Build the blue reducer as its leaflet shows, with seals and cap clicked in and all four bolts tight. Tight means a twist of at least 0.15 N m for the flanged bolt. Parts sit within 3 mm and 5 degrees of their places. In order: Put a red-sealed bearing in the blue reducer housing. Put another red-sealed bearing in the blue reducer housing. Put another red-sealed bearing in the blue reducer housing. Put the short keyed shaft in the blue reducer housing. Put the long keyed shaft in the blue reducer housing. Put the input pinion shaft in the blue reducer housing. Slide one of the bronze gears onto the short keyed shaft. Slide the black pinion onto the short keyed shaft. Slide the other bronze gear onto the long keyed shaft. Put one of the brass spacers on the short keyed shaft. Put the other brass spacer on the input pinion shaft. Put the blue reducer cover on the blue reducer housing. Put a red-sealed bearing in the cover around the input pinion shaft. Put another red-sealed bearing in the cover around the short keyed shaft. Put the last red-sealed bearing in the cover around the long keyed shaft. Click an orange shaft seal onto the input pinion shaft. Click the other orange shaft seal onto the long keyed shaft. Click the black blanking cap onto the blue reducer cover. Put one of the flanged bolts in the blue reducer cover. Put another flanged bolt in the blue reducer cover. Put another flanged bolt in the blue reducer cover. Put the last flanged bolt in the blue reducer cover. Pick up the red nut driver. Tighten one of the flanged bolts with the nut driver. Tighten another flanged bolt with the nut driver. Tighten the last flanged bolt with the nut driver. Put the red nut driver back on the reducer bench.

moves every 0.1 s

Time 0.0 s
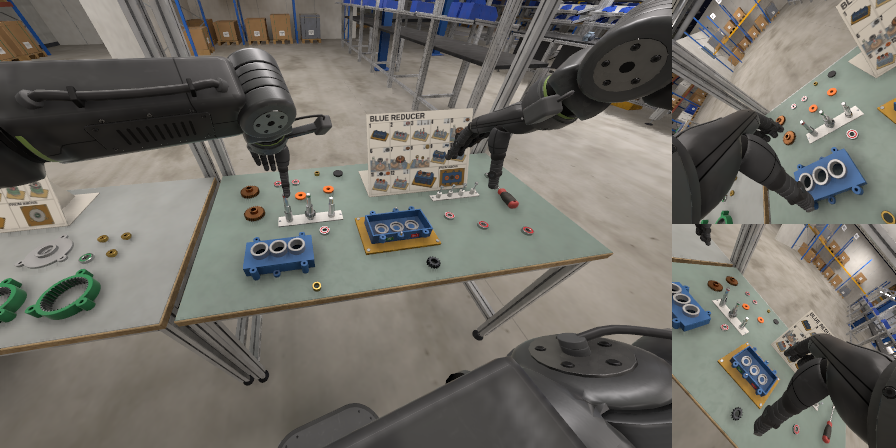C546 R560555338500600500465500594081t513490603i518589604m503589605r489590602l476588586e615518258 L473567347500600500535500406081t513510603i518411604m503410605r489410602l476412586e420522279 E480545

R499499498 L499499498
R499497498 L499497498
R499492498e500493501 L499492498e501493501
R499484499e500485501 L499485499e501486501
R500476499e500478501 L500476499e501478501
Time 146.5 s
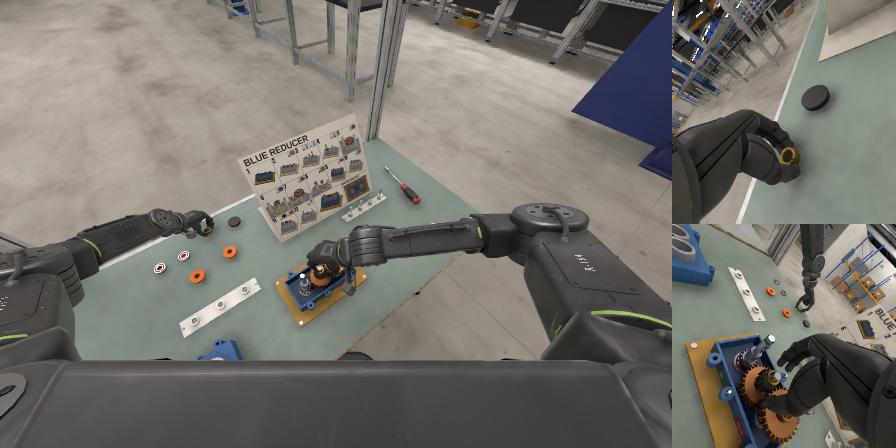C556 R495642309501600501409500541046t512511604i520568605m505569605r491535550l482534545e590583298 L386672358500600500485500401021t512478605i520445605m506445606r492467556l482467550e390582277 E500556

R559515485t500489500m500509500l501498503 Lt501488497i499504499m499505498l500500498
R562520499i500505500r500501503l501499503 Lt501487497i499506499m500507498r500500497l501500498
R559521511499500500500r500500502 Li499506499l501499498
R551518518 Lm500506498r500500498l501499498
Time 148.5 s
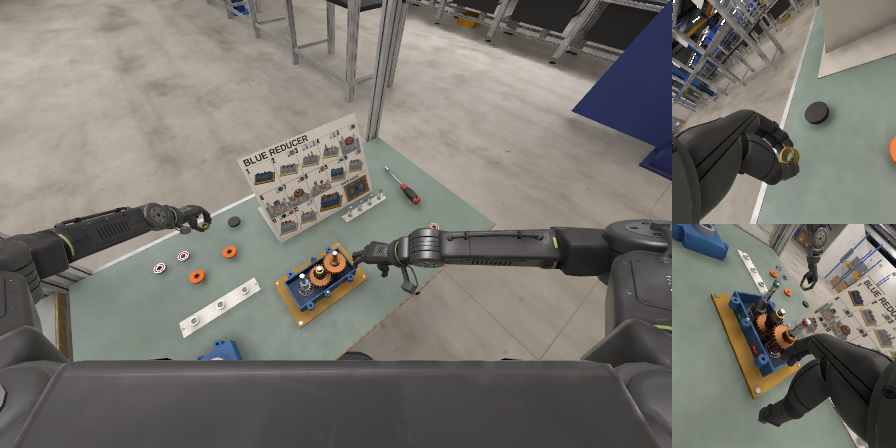C556 R525649312500600500409500541067t512499604i520579605m505578605r492534555l482533550e611574284 L388662357500600500481500402018t513476605i520445605m505445605r491465547l482465542e385573275 E500556

R501481498 L542484475500520500500
R500488499 L548483472500523500500
R500494499 L551482470500524500500
L552482470499525499500t500489497r500499500
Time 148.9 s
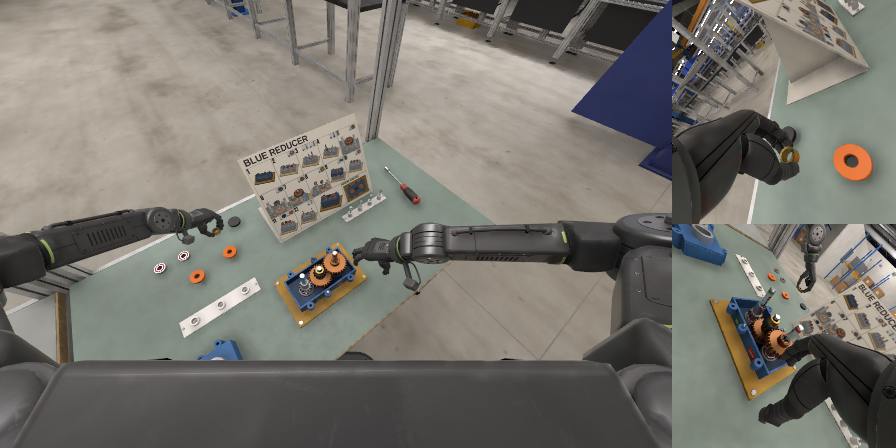C556 R525645312500600500409500541067t512499604i520579605m505578605r492534555l482533550e612571284 L404657348499600501456500410018t513476605i520445605m505445605r491465547l482465542e381568271 E500556

L553481470499525499500
R501499499 L553482470499525499500
L553482469500525500500
L552482469500524500500e498492499
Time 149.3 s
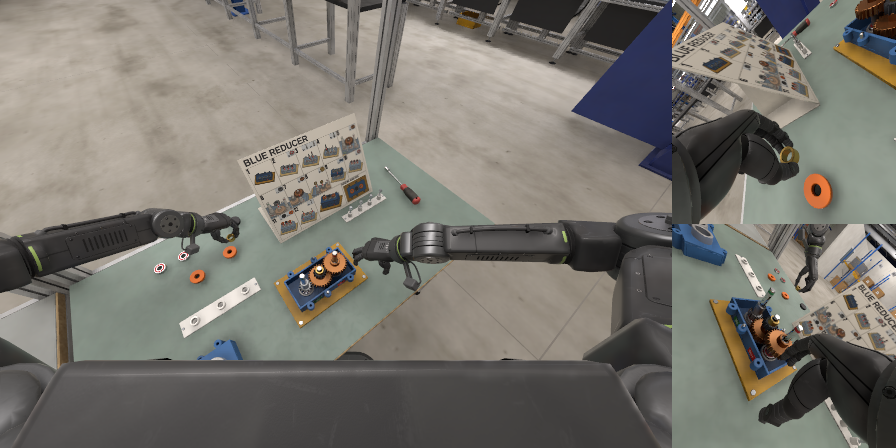C556 R525644312500600500409500541067t512499604i520579605m505578605r492534555l482533550e612571284 L421652338499600500433500426018t512475605i520445605m505445605r491464547l482465542e379565267 E500556

L552482469500524499500
L552482470499525499500
L552482470499525499500
L552482470499525500500
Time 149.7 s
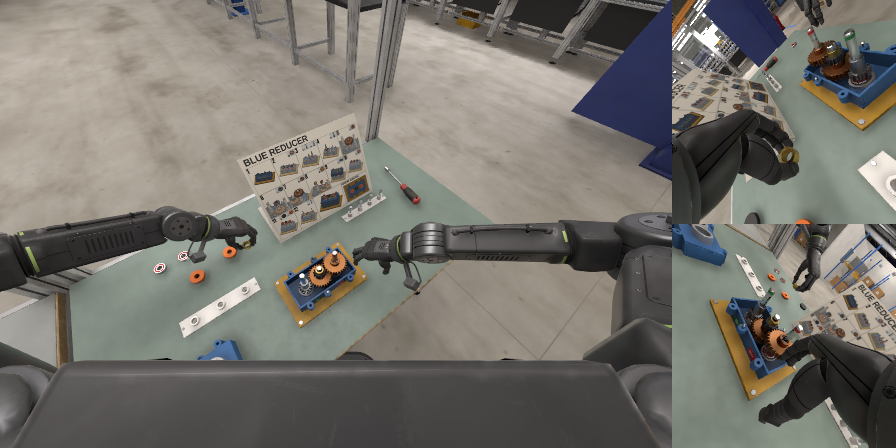C556 R525644312500600500409500541067t512499604i520579605m505578605r492534555l482533550e612571284 L437646329500600500415500447018t512475605i520445605m505445605r491464547l482465542e379563267 E500556

L552482470500525500500
L553482470500525500500
L552482470500525499500e509498519
L552482470500525499500
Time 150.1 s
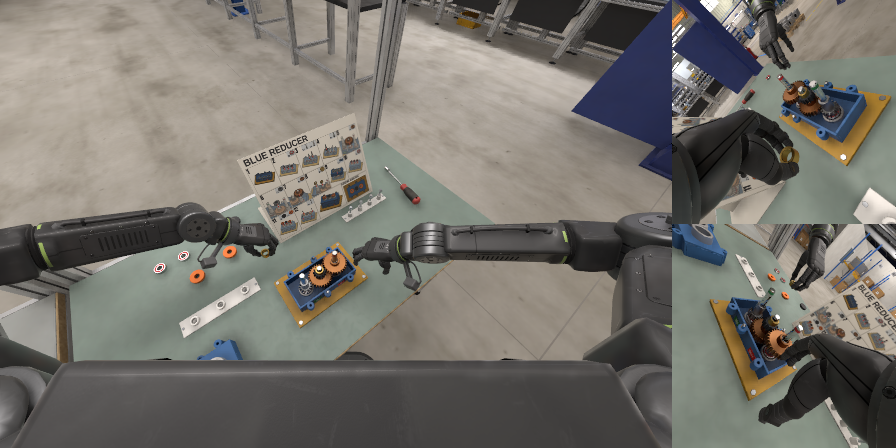C556 R525644312500600500409500541067t512499604i520579605m505578605r492534555l482533550e612571284 L454641320500600500404500472018t512475605i520445605m505445605r491464547l482465542e380563271 E500556

L551482469499525499500
L551482469499524500500
L550484470499524500500
L546487473500522500500
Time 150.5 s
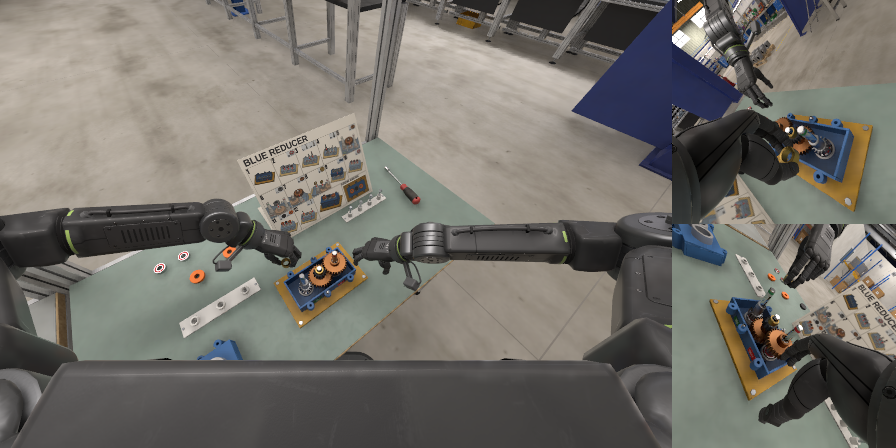C556 R525644312500600500409500541067t512499604i520579605m505578605r492534555l482533550e612571284 L468636311500600500400500496018t512475605i520445605m505445605r491464547l482465542e385563280 E500556

L539492477500519499500
L527499483500514499500
L516505489500509499500
L507506494e509502509
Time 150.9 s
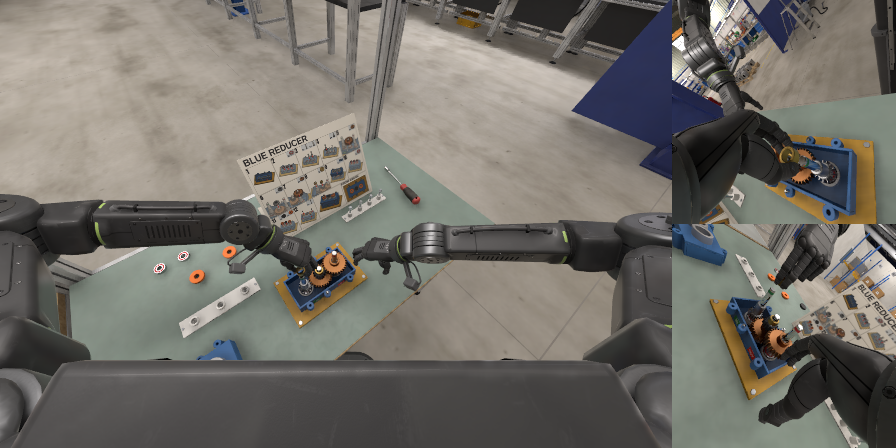C556 R525644312500600500409500541067t512499604i520579605m505578605r492534555l482533550e612571284 L479635305500600500401500515018t512475605i520445605m505445605r491464547l482465542e391565287 E500556

hold
L501501498
L501500499500500500500
hold
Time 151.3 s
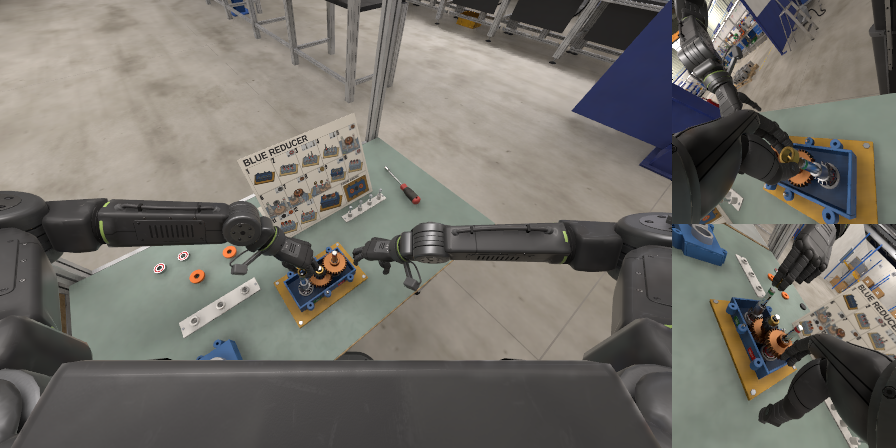C556 R525644312500600500409500541067t512499604i520579605m505578605r492534555l482533550e612570284 L479636305500600500401500516018t512475605i520445605m505445605r491464547l482465542e392565288 E500556

hold
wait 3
R499500499 L498500499
hold
hold
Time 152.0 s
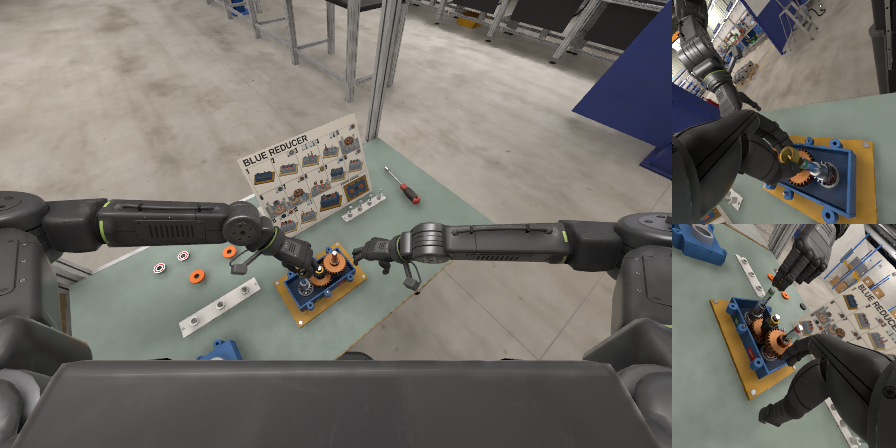C556 R525644312500600500409500541067t512499604i520579605m505578605r492534555l482533550e612571284 L479636305500600500401500516018t512475605i520445605m505445605r491464547l482465542e392565288 E500556

R499499499
hold
hold
L498504498499500500500
L497509497499500499500
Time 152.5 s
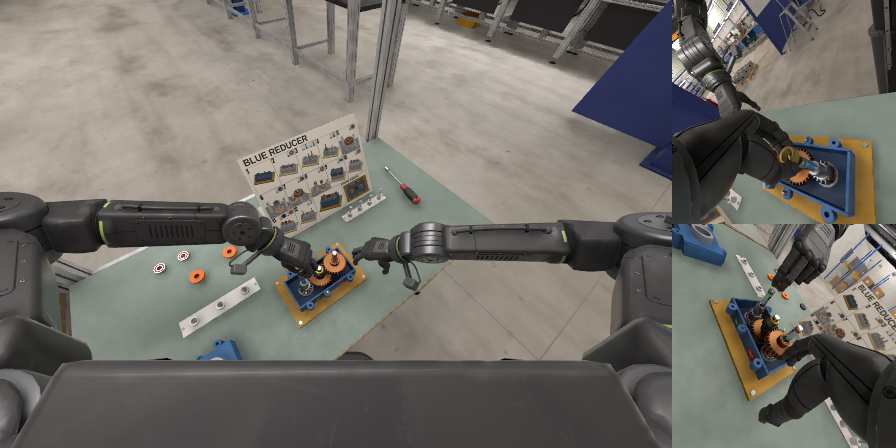C556 R524644312500600500409500541067t512499604i520579605m505578605r492534555l482533550e612571284 L479636305500600500401500516018t512475605i520445605m505445605r491464547l482465542e392565288 E500556

L497510497
L498509498
L499507499
L500506499
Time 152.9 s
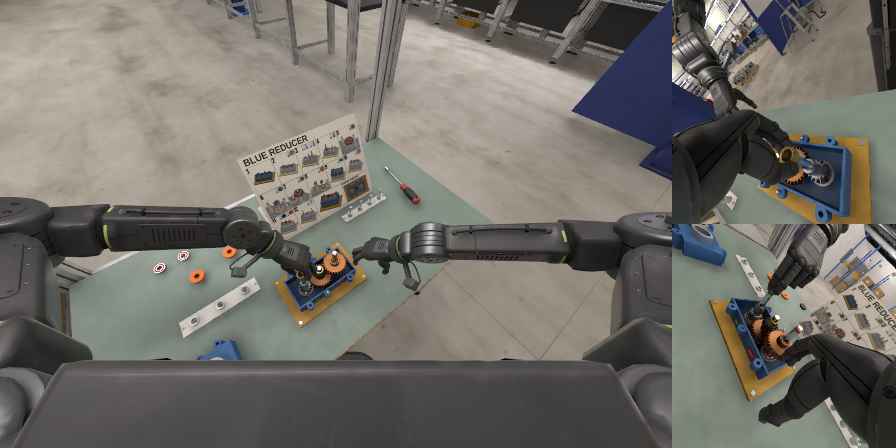C556 R524644312500600500409500541067t512499604i520579605m505578605r492534555l482533550e612571284 L478640304501600499401501516018t512475605i520445605m505445605r491464547l482465542e392567287 E500556

L500504499500500500500
hold
L500500499
hold
hold
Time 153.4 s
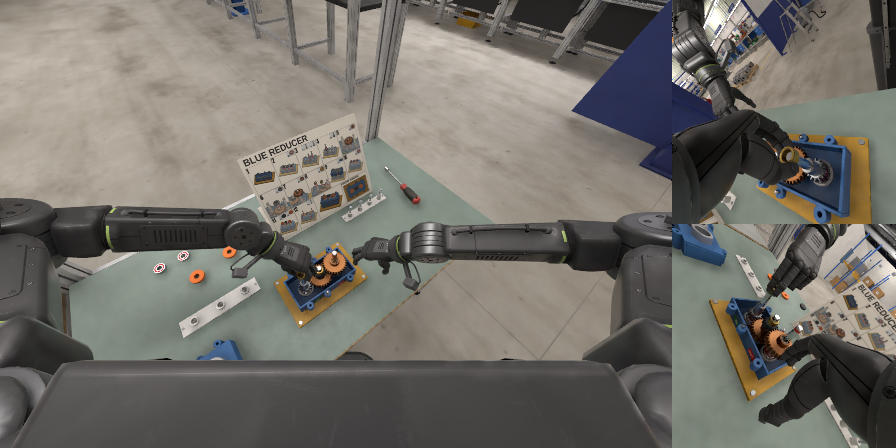C556 R524644312500600500409500541067t512499604i520579605m505578605r492534555l482533550e612571284 L478641304501600499401501516018t512475605i520445605m505445605r491464547l482465542e392567287 E500556

L500509499
L500518499
L500526499
L500527499
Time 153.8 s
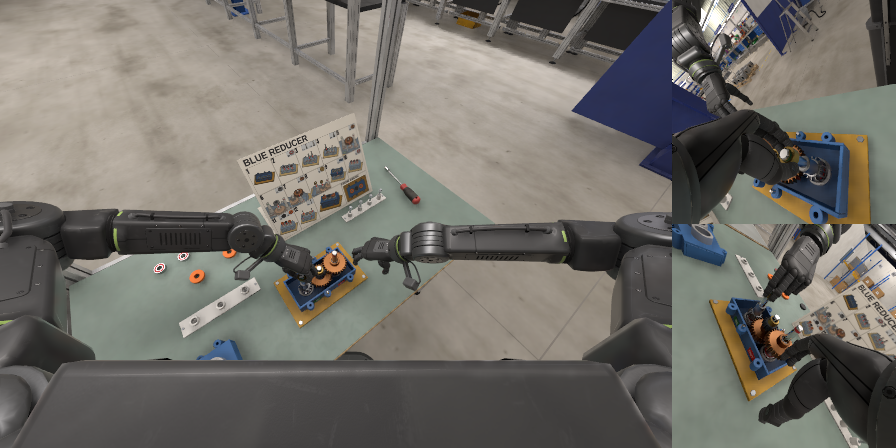C556 R524644312500600500409500541067t512499604i520579605m505578605r492534555l482533550e612571284 L478645304501600498401501516018t512475605i520445605m505445605r491464547l482465542e393570288 E500556

L500522499
L500514499t500489497i500506498
L500507499
hold
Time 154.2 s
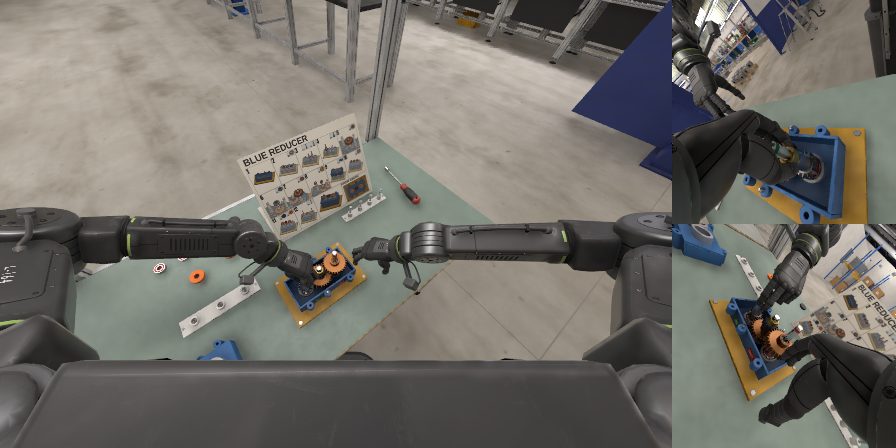C556 R524644312500600500409500541067t512499604i520579605m505578605r492534555l482533550e612571284 L478651304501600498401501516017t512475604i520446605m505445605r491464547l482465542e394573288 E500556

hold
hold
hold
R500500490 L500499499500501500500t500494498i499503499m500503499
R500500480 Lt501500500i500501500m500501500
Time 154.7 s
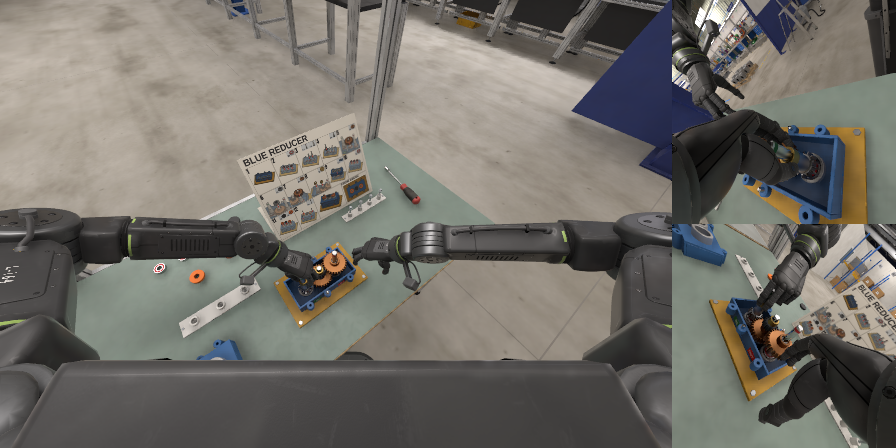C556 R524644312500600500409500541067t512499604i520579605m505578605r492534555l482533550e612571284 L478652304501600499401501516018t512476604i521446605m505445605r491464547l482465542e394573288 E500556

R500499471 Lt500501500i500499500m500499500
R500499468 L500497498500499500500t500501500i500498500m500498500
R500499472 L500488498t500502500i500498500m500497500
R500500479 L500476499t500499500i500501500m500500499
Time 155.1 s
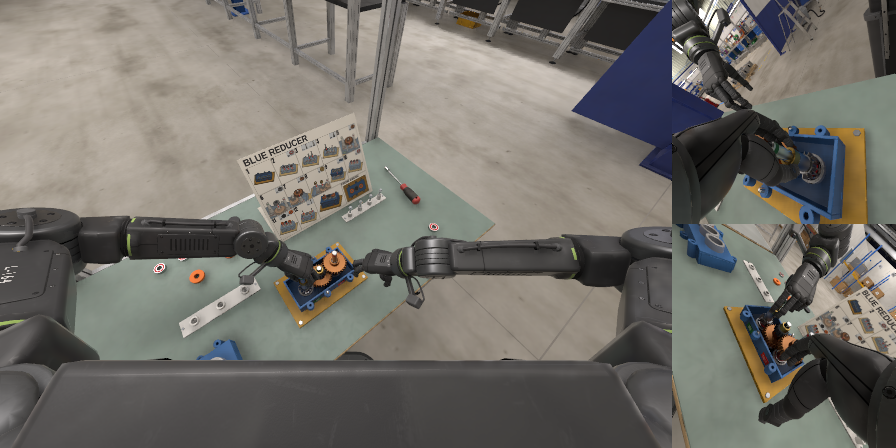C556 R524644304500600500409500541067t512499604i520579605m505578605r492534555l482533550e614573280 L478651304501600498401501516022t512478605i521444605m505443606r491464547l482465542e394572288 E500556

R500500488 L499465499t500505500i500495500m500495500r500500501l500500501e494482499
L497459499t500510500i500489500m500490500r500500503l500501503e491477497
L488465499t501513500i500487500m500488500r500501503l501503503
L476475499t501509500i499492500r500502505l500501503
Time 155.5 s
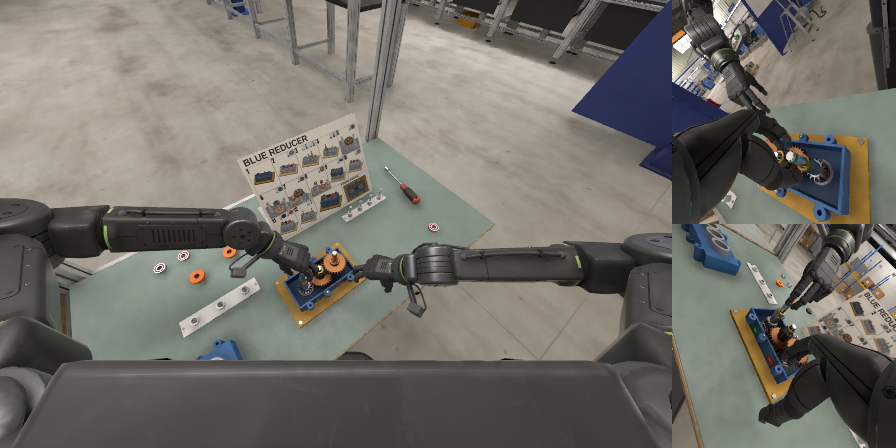C556 R524644300500600500409500541067t512499604i520579605m505578605r492534555l482533550e615574279 L477639305501600499401501515040t512487605i521434605m505434605r491465549l482466545e391566286 E500556

L461491499500500501500m500497500r500501503l501502503
L449503498r500500503
L442512498501500501500r500500502l501501502
L441516499
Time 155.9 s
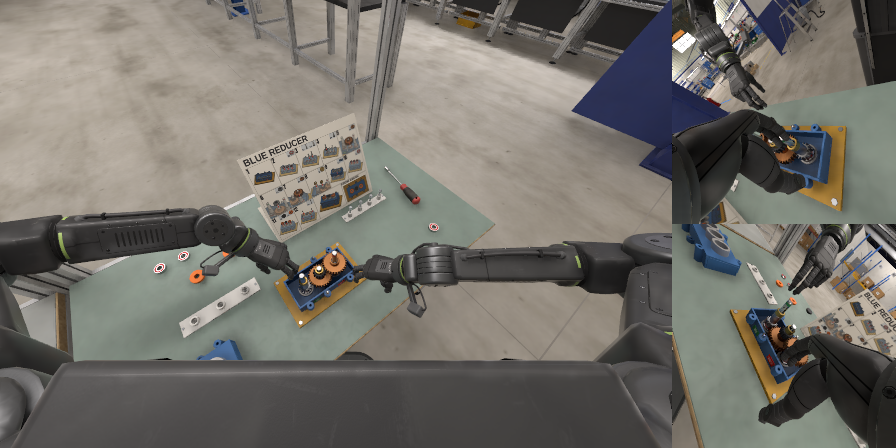C556 R524644300500600500409500541067t512499604i520579605m505578605r492534555l482533550e615574279 L463638304501600499401501515048t513491605i520431605m505430605r492466553l482468548e383564276 E500556

L446516499r500500502
L454515499l500499501
L466511499
L477507499
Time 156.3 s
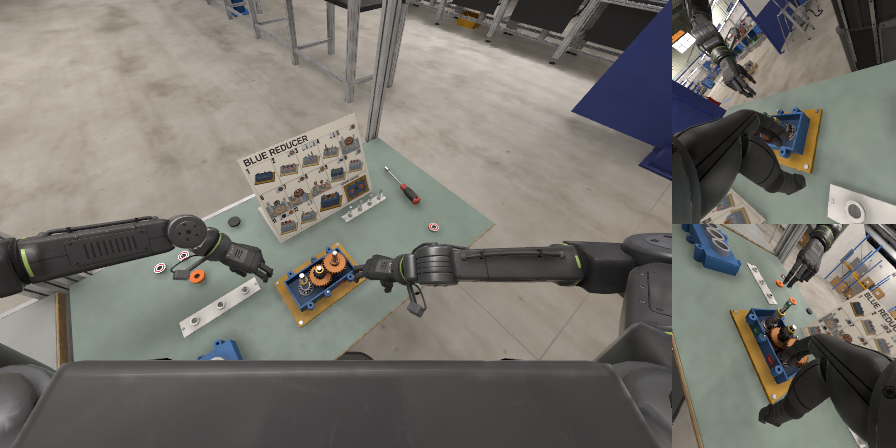C556 R524644300500600500409500541067t512499604i520579605m505578605r492534555l482533550e615574279 L447643305501600500401501515048t513491605i520431605m505431605r492466555l482467549e378563266 E500556

L487504499l500500501
hold
hold
hold
hold
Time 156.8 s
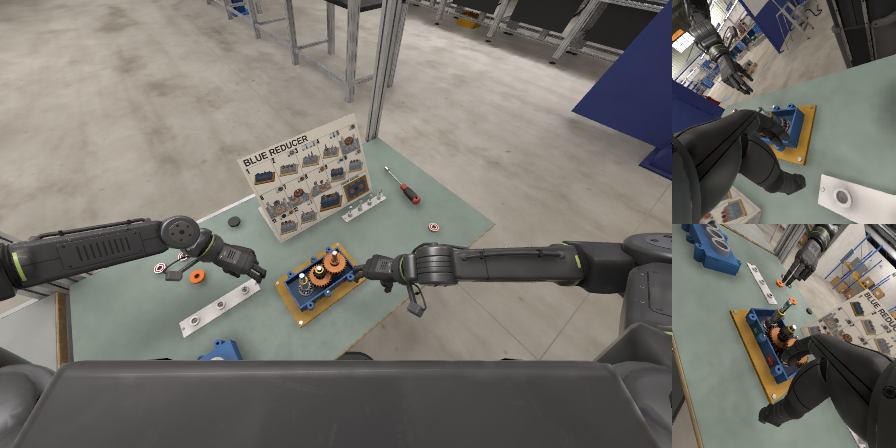C556 R524644300500600500409500541067t512499604i520579605m505578605r492534555l482533550e615574279 L443644305500600500401500515048t513491605i520431605m505431605r492466555l482467550e377563264 E500556

B499501503
B494502512
B487505525
R499499496 L499499497501500500500 B481508539
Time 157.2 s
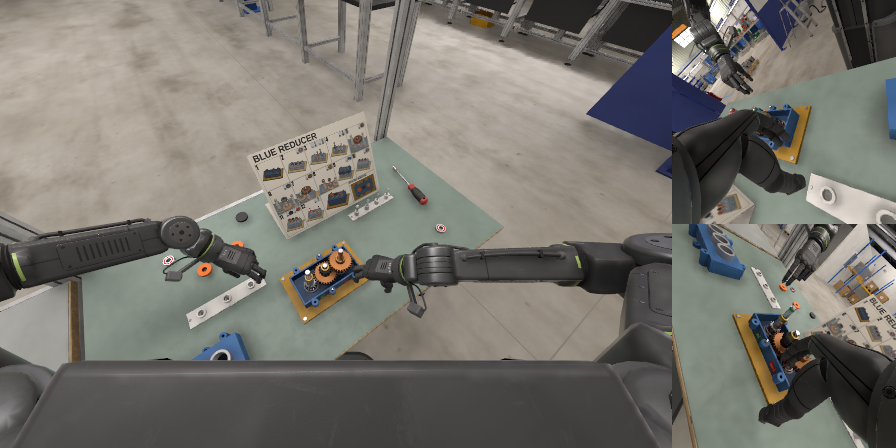C556 R524644299500600500409500541067t512499604i520579605m505578605r492534555l482533550e615574276 L443644304500600499401500515048t513491605i520431605m505431605r492466555l482467550e377563265 E500556

B475510551
B470511561
B466512568
B463513573
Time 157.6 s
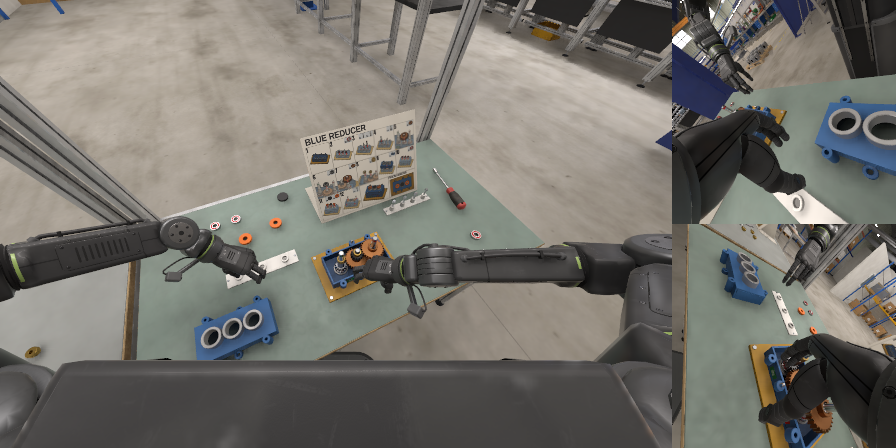C556 R525644299500600500409500541067t512499604i520579605m505578605r492534555l482533550e618574277 L443644304500600500401500515048t513491605i520431605m505431605r492466555l482467550e380563269 E500556

B462513576
B462513577
B463513575
B465513570
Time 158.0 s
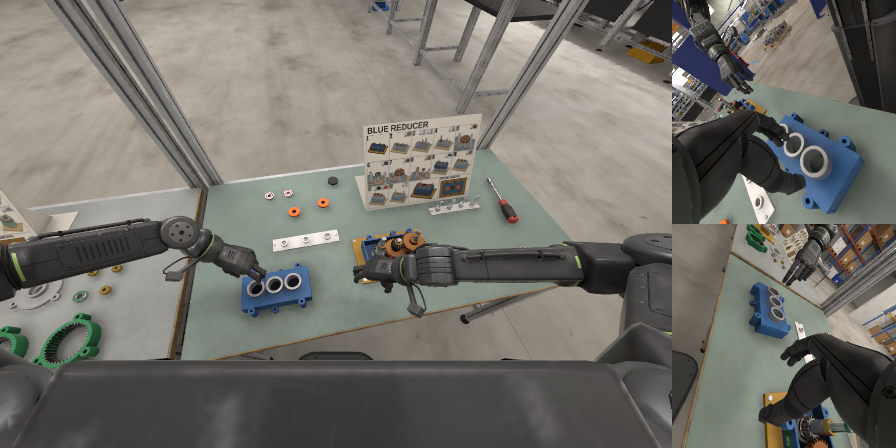C556 R525644300500600500409500541067t512499604i520579605m505578605r492534555l482533550e618574278 L443644305500600500401500515048t513491605i520431605m505431605r492466555l482467550e380563269 E500556

B469511562
B474510552
B480508541
B486506529
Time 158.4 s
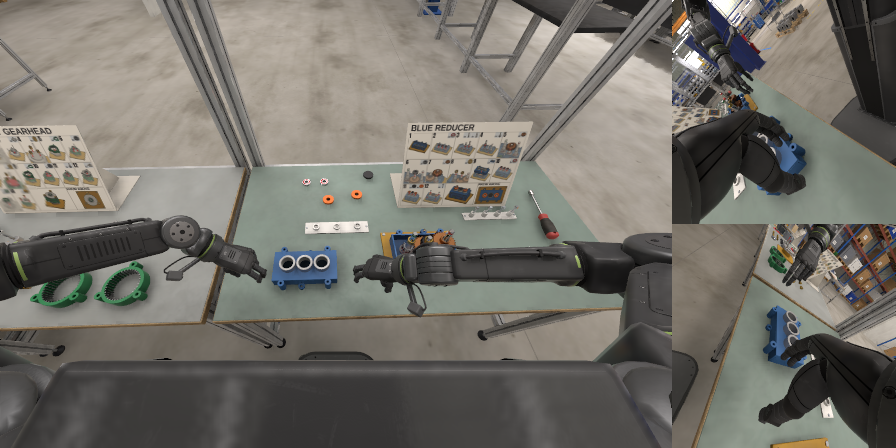C556 R525644301500600500409500541067t512499604i520579605m505578605r492534555l482533550e617574279 L444644305500600500401500515048t513491605i520431605m505431605r492466555l482467550e379564267 E500556

B493503515
hold
hold
hold
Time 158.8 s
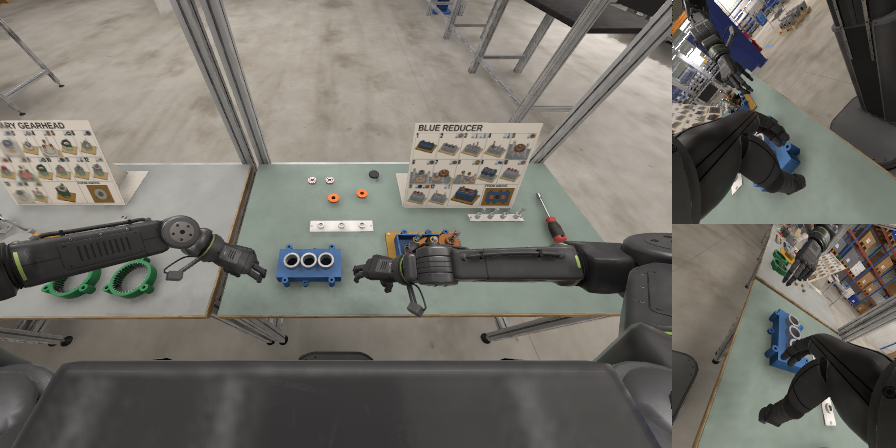C556 R524644300500600500409500541067t512499604i520579605m505578605r492534555l482533550e615574278 L443644305500600500401500515048t513491605i520431605m505431605r492466555l482467550e377563264 E500556

hold
hold
hold
hold
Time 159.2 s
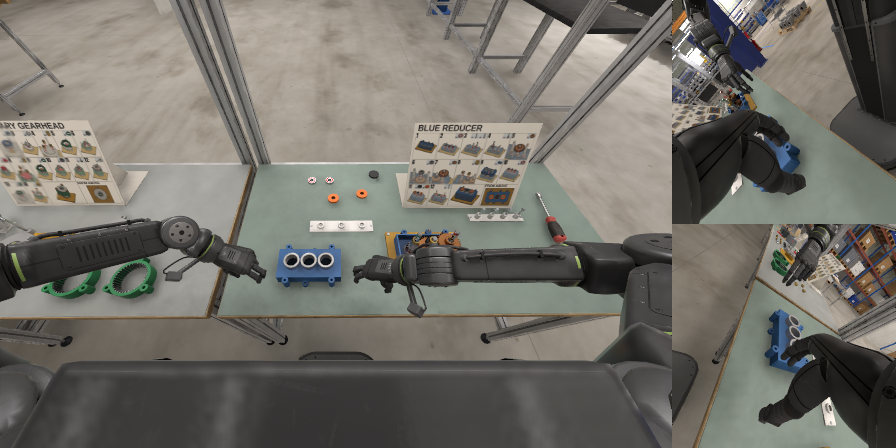C556 R525644300500600500409500541067t512499604i520579605m505578605r492534555l482533550e615574279 L443644305500600500401500515048t513491605i520431605m505431605r492466555l482467550e377563264 E500556

hold
R489500506500505500500
R475500513500510500500
R458499521500516500500
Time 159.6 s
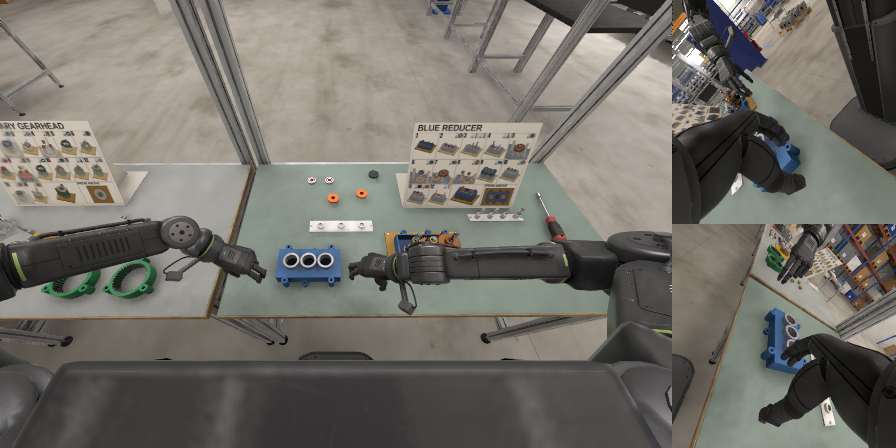C556 R520645303500600500411500546067t512499604i520579605m505578605r492534555l482533550e612576281 L443644305500600500401500515048t513491605i520431605m505431605r492466555l482467550e377563264 E500556

R446499528500520500500
R438499532501523500500
R435499534501525500500e433533534
R435499534501526500500e428529531
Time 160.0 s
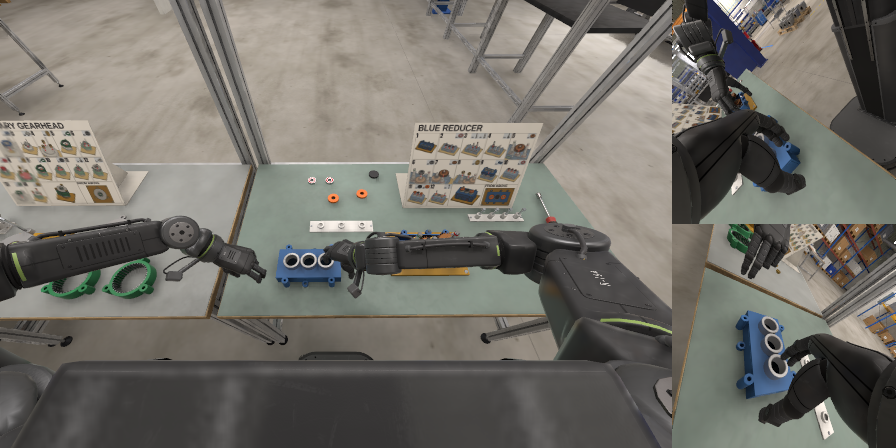C556 R501645313501600499426501567067t512499604i520579605m505578605r492534555l482533550e596588292 L443644305500600500401500515048t513491605i520431605m505431605r492466555l482467550e377563264 E500556

R436499533501525501500e427524526
R442502529501523501500
R450505524501520501500
R467510516501514500500
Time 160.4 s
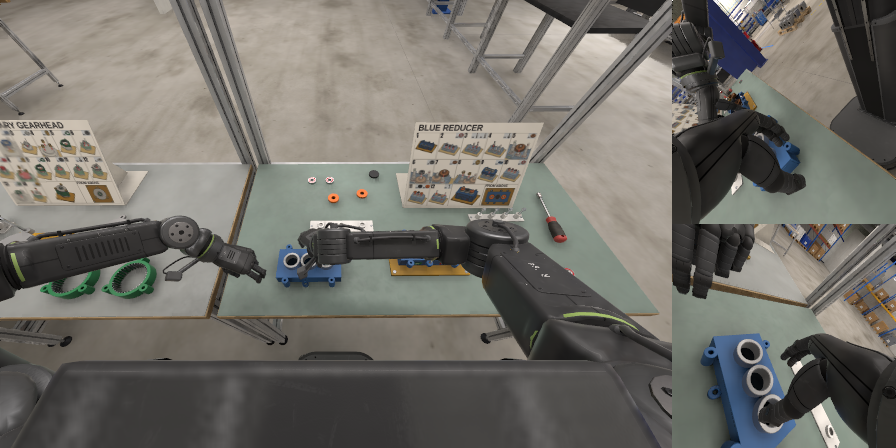C556 R482646323500600499445501583067t512499604i520579605m505578605r492534555l482533550e574594299 L443644304500600500401500515048t513491605i520431605m505431605r492466555l482467550e378563264 E500556

R483513508501509500500
R494511503
hold
hold
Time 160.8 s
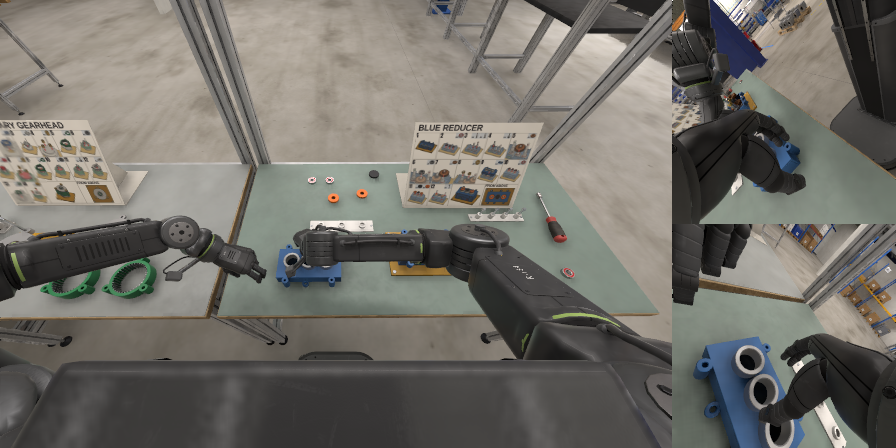C556 R479649324500600499449501586067t512499604i520579605m505578605r492534555l482533550e567598298 L443644305500600500401500515048t513491605i520431605m505431605r492466555l482467550e377563264 E500556

hold
hold
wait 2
R502499499
R503499499
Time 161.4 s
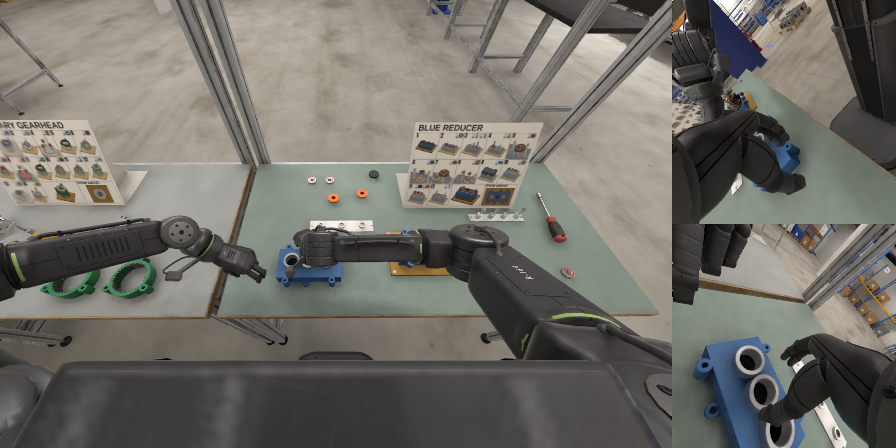C556 R479649324500600500449500586067t512499604i520579605m505578605r492534555l482533550e567598298 L443644305500600500401500515048t513491605i520431605m505431605r492466555l482467550e377563264 E500556

hold
hold
hold
R503510499
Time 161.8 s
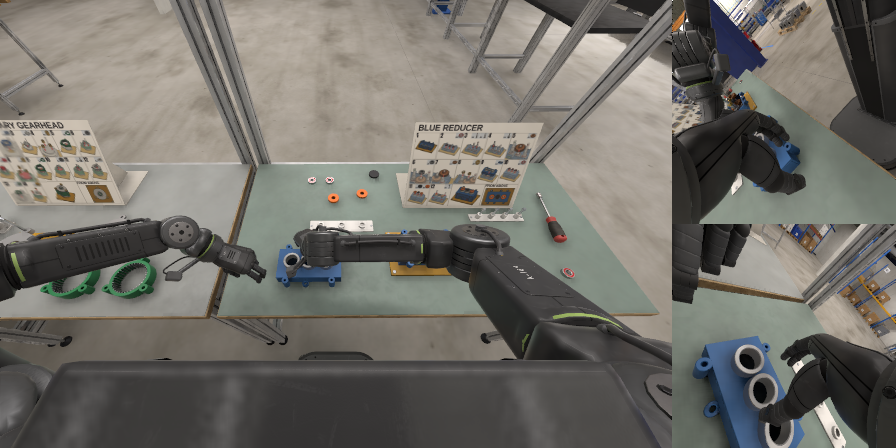C556 R480649324500600500449500586067t512499604i520579605m505578605r492534555l482533550e567598298 L443644305500600500401500515048t513491605i520431605m505431605r492466555l482467550e377563264 E500556

R504520500
R505528499
R503529499e498509493
R502525499501500500500e497507494
